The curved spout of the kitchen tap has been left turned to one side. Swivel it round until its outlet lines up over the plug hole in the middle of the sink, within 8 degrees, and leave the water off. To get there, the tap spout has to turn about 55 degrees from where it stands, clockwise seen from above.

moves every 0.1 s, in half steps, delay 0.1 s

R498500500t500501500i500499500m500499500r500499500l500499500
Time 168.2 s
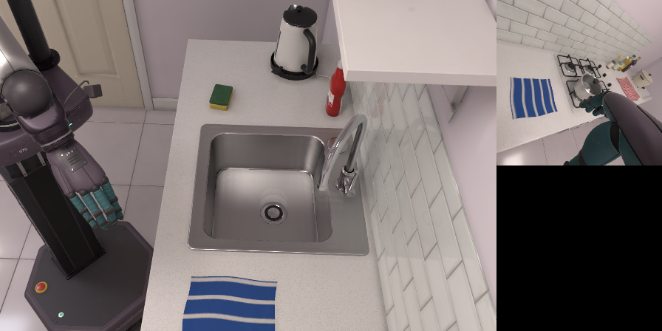C552 R430693382500600500568500427096t515488623i521606624m504606625r487607622l472604602e358598458

R511500506500500498500t500512501i500488501m500488500r500488500l500491505
R534502515503500494500t500511501i500487501l500492504
R566504527506500489500t500514501i500487501m500488500r500489500
R597506537509502483500t500506500i500495500m500495500l501496502
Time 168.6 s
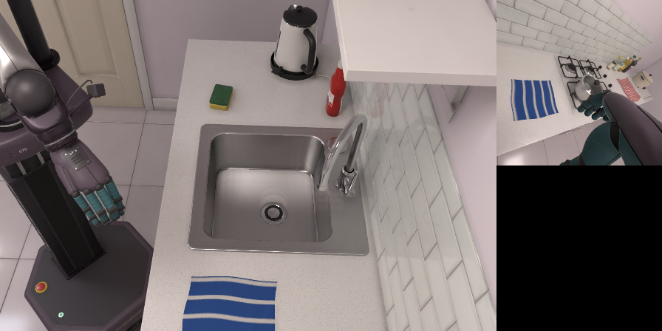C552 R432693382501600500568500427084t515497624i521595625m504597625r487597622l472598606e359598457

R620506545510502479500t500506500i500496500m500495500r500495500l500496502
R631508549511502476500t500502500i500501500m500499500r500495500
R635508552513502474500t500514500i500494500m500496500
R633510550513502474500t500501500i500500499m500499500
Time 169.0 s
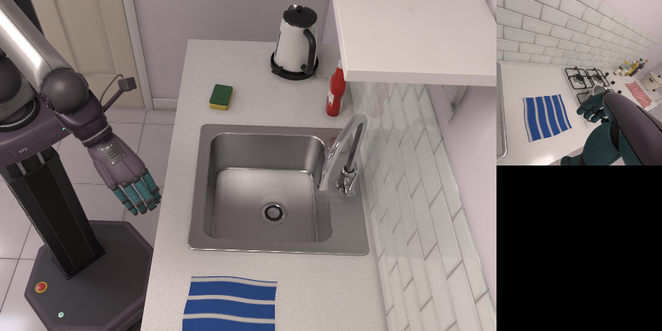C552 R452694389512599506567496426070t515505624i521590626m504591625r488589622l473590609e365598453

R633510550513502472500t500512500i500494500m500496500
R633512552513502472500t500494500i500502500m500499500
R633512552514502470500
R633512552516502470500
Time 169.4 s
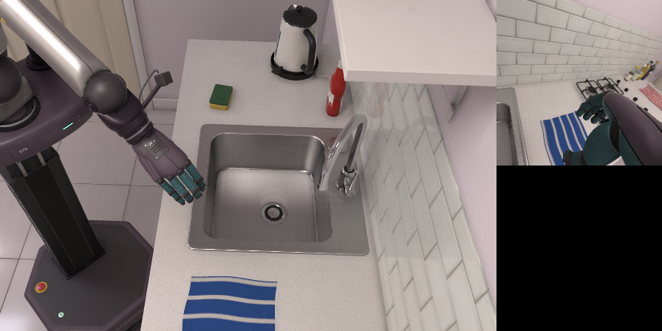C552 R474696397526596513566492425061t515511625i521586626m504588625r488588622l473589609e376600448

R631512551516502468500
R631514551517502466500
R629516551519502463500
R629518551520502459500
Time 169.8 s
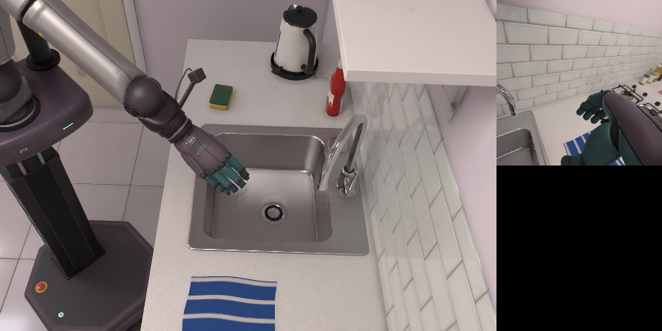C552 R496698406541589521563488424067t515506625i521588625m504588625r488588622l473589609e388605443

R625520548522504457500
R619522547523504455500
R610522545523504453500
R596524541523504451500
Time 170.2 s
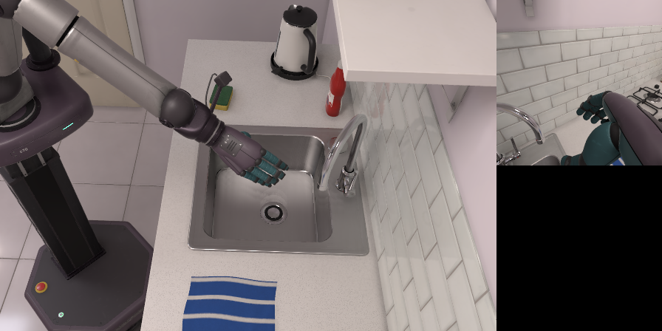C552 R515701413557577529560484421067t515506625i521588625m504588625r488588622l473589609e399612433

R578522531523504453500
R557518523520502459500
R538514515517502466500
R522510512513502474500
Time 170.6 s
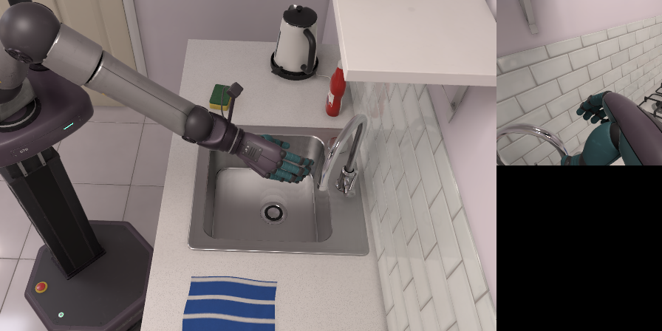C552 R531704419576555536554480418067t515506625i521588625m504588625r488588622l473589609e409625420

R511506508509502483500
hold
hold
R498498500
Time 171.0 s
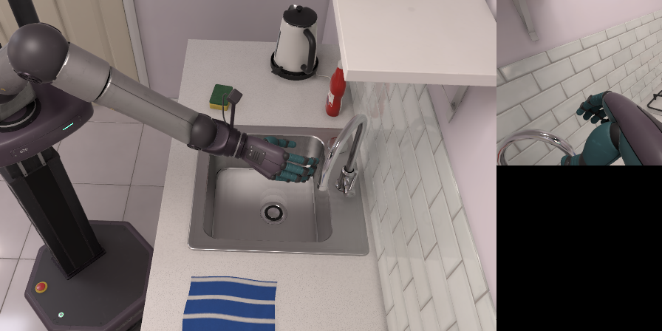C552 R534705421580546538551479417067t515506625i521588625m504588625r488588622l473589609e412632415

R498498500500500498500
hold
hold
R498500500i500499500m500499500r500499500l500501500
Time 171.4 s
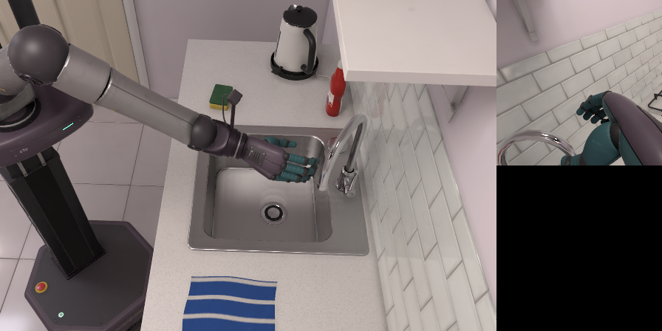C552 R534705420581545538551479417067t515506625i521588625m504588625r488588622l473589609e412632414

R510510502t500504500i500495500m500495500r500495500l500497500
R528524505
R547538511t500504500i500495500m500495500r500495500l500496500
R560546517t500504500i500495500m500495500r500495500l500496500
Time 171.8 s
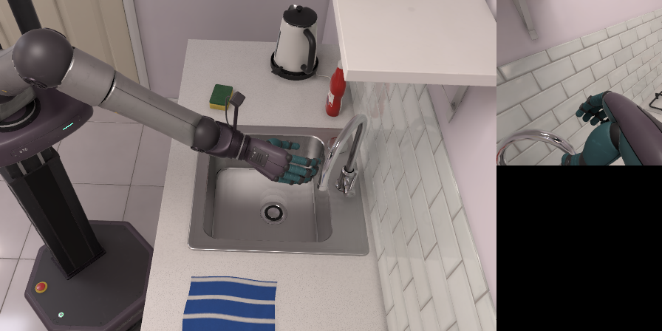C552 R536707421581545538551479417061t515508625i521584625m504584625r488585622l473586609e413634414

R565548520t500504500i500495500m500495500r500495500l500496500
R565546524t500504500i500495500m500495500r500495500l500496500
R561540524500502500500t500504500i500495500m500495500r500495500l500496500
R552534524t500504500i500495500m500495500r500495500l500496500
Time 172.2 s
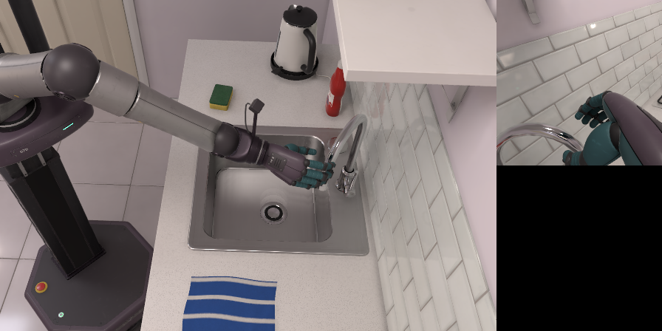C552 R547715424581545538551479417050t515513625i521578625m504578625r488578622l473581609e422643416

R539526520t500504500i500495500m500495500r500495500l500496500
R528518513t500504500i500495500m500495500r500495500l500496500
R515508507t500505500i500495500m500495500r500495500l500496500
Rt500505500i500495500m500495500r500495500l500496500
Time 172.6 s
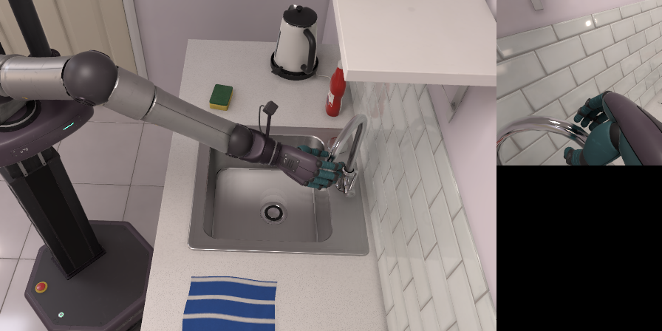C552 R554719427581545537551479416040t515517625i521572625m504572625r488573622l473576609e428650420

R500498502t500505500i500495500m500495500r500495500l500496500
Rt500505500i500495500m500495500r500495500l500496500
Rt500505500i500494500m500495500r500495500l500496500
Rt500506500i500494500m500495500r500494500l500495500
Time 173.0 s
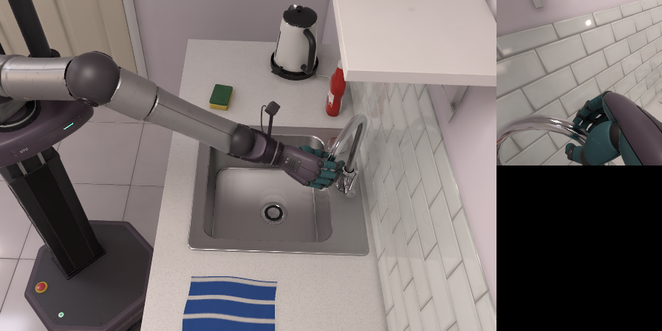C552 R555720427581545537550479416027t515524625i521565626m504565625r488566622l473571609e429651420

Rt500506500i500494500m500495500r500494500l500495500
Rt500506500i500494500m500495500r500494500l500495500
Rt500505500i500494500m500495500r500494500l500494500
Rt500501500i500494500m500494500r500494500l500494500
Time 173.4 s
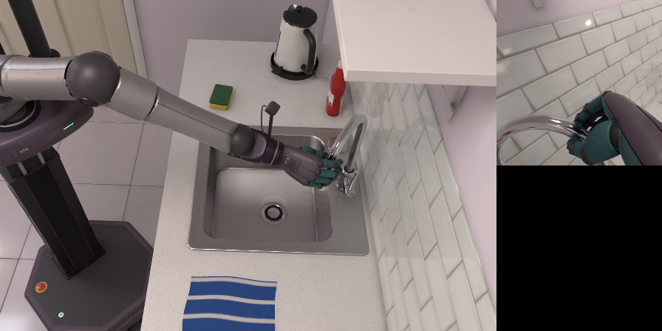C552 R555720427581545537550479416014t515530625i521558626m504559626r488559622l472565609e429651421

Ri500494500m500494500r500499500l500494500
Ri500497499m500494499l500494500
R494496501t500507498i500497498m500500499r500498499l500491500
Rt500513497i500495498m500500499
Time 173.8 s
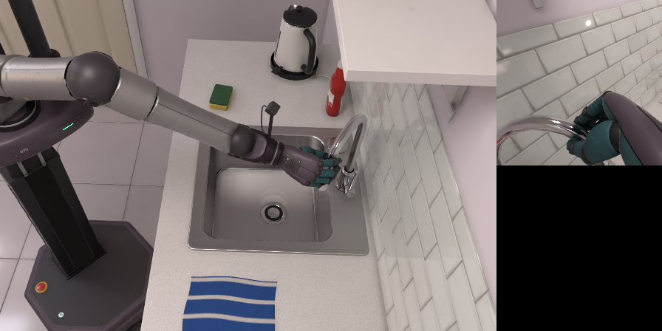C552 R555720427581545537550479416009t515529625i521554626m504553625r488557622l472557610e429651420

Rt501517495i499493497m500499498r500497499
R494494497t501517495i499492497m500497498l501498499
R494494497t501516495r501496498l502498499
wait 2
R482494507504504503500m500498499r500497499
R468494518505508505500
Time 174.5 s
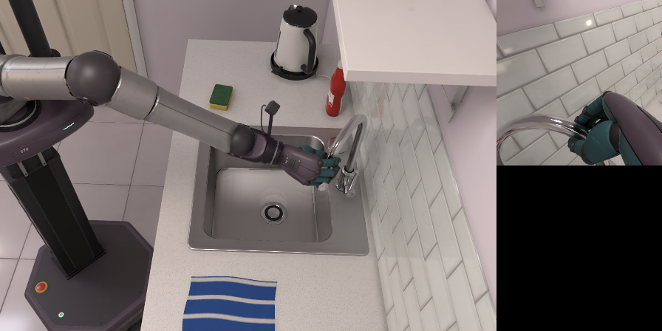C552 R555720428581546537551479416006t515532624i521553625m504553624r488556622l472553610e429651421

R450494539510514510500
R439494556514520513500
R434494569516522513500
R435494577518524514500
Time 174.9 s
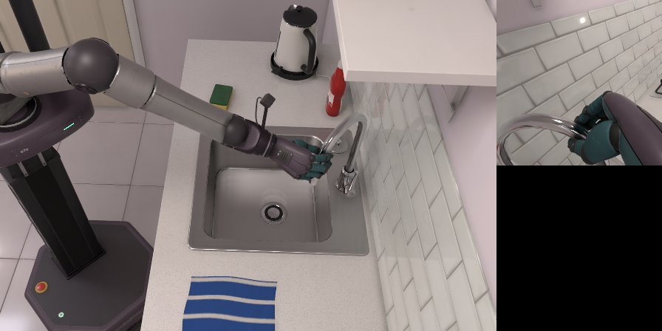C552 R550720432581547534546484413006t515532624i521553625m504553624r487556622l472553610e428645425

R441494585520524512500
R446494590522524510500
R456496593525522509500i500494498m500499500
R464496595525522507500
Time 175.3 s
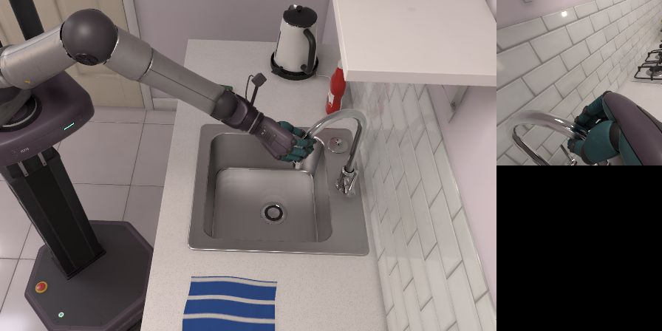C552 R542720443582550529536494407007t515531625i521553625m504553624r487556622l471552610e427637435

R473496589524520504500
R479496579520518502500
R486498563516514501500
R489498547512510500500
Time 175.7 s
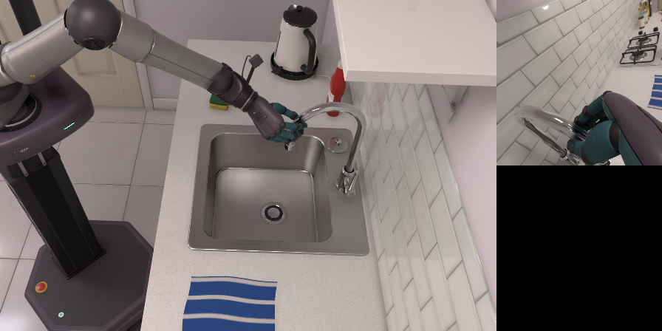C552 R537720458583550524523507403010t515529625i521553625m504554625r487558622l471553610e428635443

R492498529
hold
hold
hold
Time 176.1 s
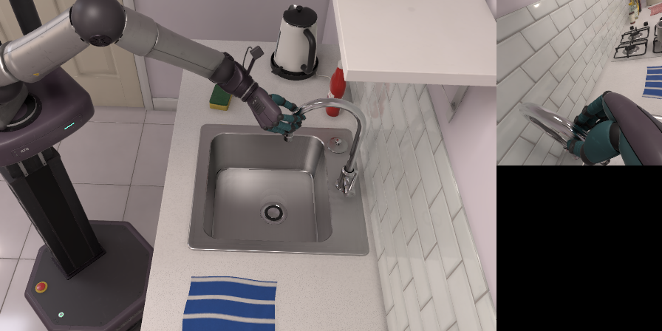C552 R537720464584550521518511402010t516529625i521554626m504555625r487558623l471553610e429636446

R491496502505498497500
hold
hold
hold
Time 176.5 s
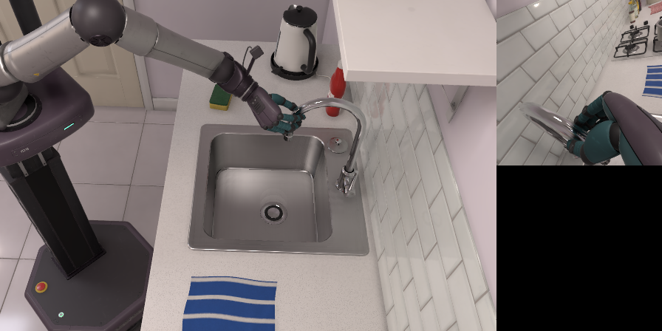C552 R537720464584549522518512402010t516529625i521554626m504555625r487558623l471553610e429636446

Rt500514496i499495498m500498499r501496498l502499499
R488494500t500505499i500498500m500499500r500498499l501500500
R486492499t500499500i500501500m500501500r500501500l500501500
R484492499t500497500i500503500m500503500r500503500l500503500
R482492497t500495500i500504499m500504499r500504500l500505500
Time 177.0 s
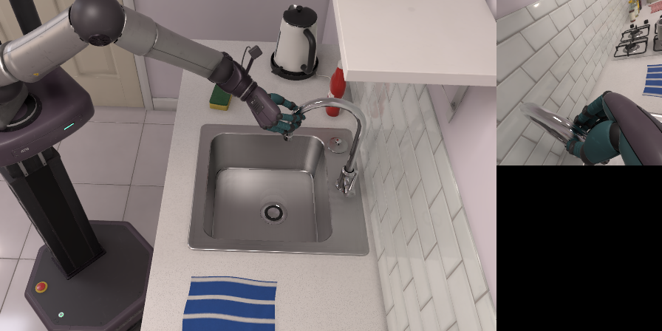C552 R537720464585549522519512403014t515528625i521556627m504556626r487560623l471553610e429636446

R480490496t500486499i500521499m500514499r500512499l500519500
R475486493t500474498i500528498m501529498r501524499l502525501
R465480489t500468498i499538498m501533499r501531499l500533498
R444468483t500473498i500532498m501532500r501529500l498531494
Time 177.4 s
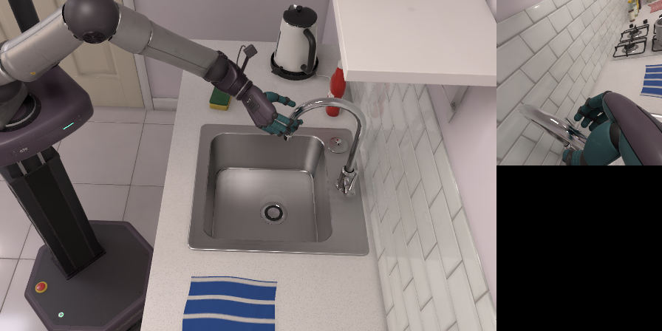C552 R533718464585548523519513403057t516508625i521580625m504579625r487578622l472575611e428634445

R423456479t500485498i500520499m500522500r500521499l501519494
R401442475t500495499i500507499l501513494
R389436471r500507499
R391438471m500501500
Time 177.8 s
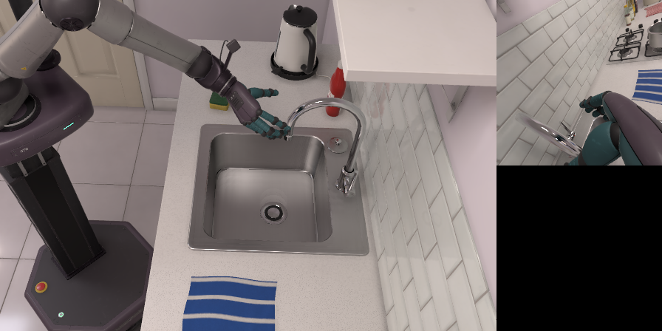C552 R522711461585548523519513403096t515487623i521605625m504606625r488604622l472601604e420625443

R403446474r500502500
R432462481
hold
hold
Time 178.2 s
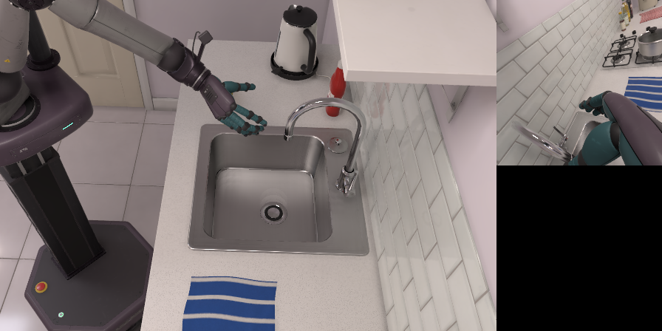C552 R509704457585548523519513403096t515487623i521603625m504607625r488607621l472604602e406614442

hold
hold
hold
hold
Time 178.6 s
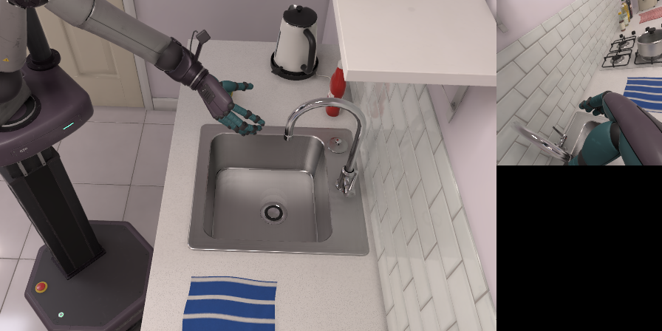C552 R507703457585548523519513403096t515487623i521603625m504606625r488607621l472604602e405613442

hold
hold
hold
hold
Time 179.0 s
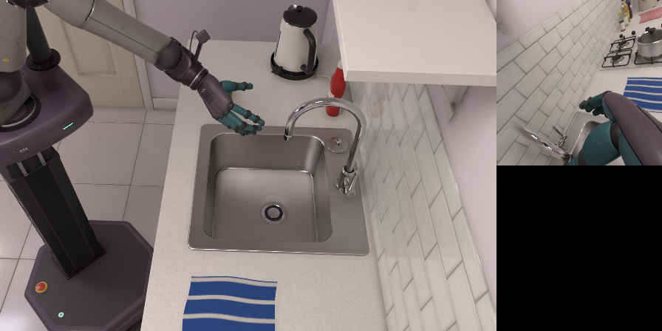C552 R507703456585548523519513403096t515487623i521603625m504606625r488607621l472604602e405613442

hold
hold
hold
hold
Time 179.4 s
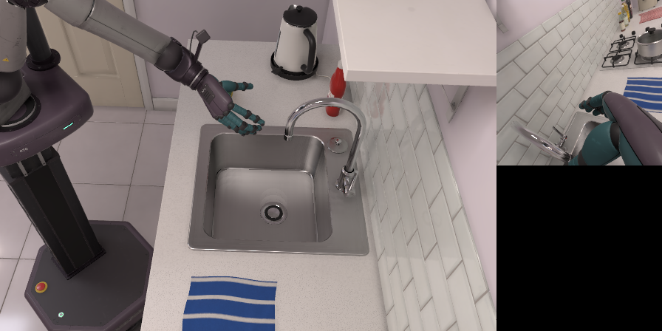C552 R507703456585548523519513403096t515487623i521603625m504606625r488607621l472604602e405613442

done
